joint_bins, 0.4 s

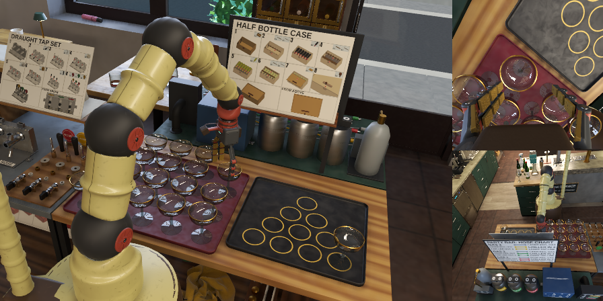R joints 16 17 27 89 0 47 39, 594 -162 143, 1 0 -100, -82 -57 0, 110. Torso joints 255. Camera -522 -349 944, 83 14 -54, 21 -98 7

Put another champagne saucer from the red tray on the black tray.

128 132 126 123 128 130 128 213 128
